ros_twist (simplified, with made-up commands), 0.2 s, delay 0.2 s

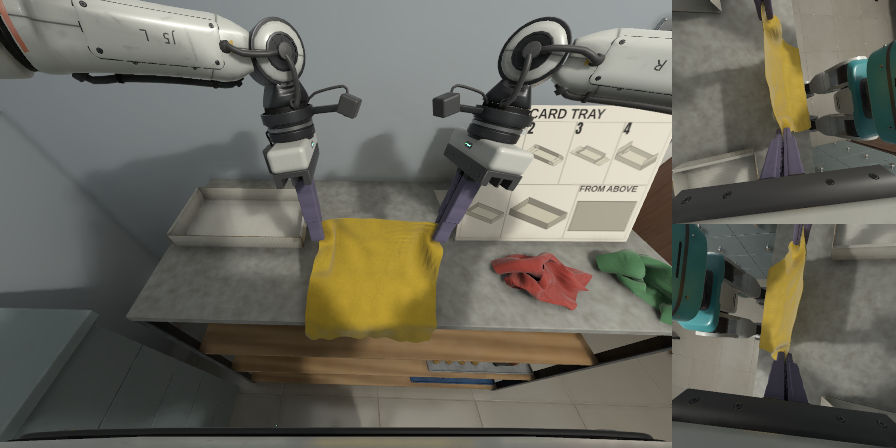R 408 -186 1035, -25 17 -95, 97 -3 -26, 2. L 412 34 1034, -25 -16 -96, -97 2 25, 2. Base. Head 0 49. Camera 148 0 1354, 66 0 -75, 0 -100 0

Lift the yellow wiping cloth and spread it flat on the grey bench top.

right_twist: {linear: {x: 0.105, y: -0.002, z: -0.076}, angular: {x: -0.04, y: -0.06, z: 0.01}}
right_gripper: {position: 0.000}
left_twist: {linear: {x: 0.102, y: -0.005, z: -0.075}, angular: {x: 0.04, y: -0.04, z: 0.00}}
left_gripper: {position: 0.000}
cmd_vel: {linear: {x: 0.000, y: 0.000}, angular: {z: 0.00}}
head: {pan: 0.00, tilt: 0.00}
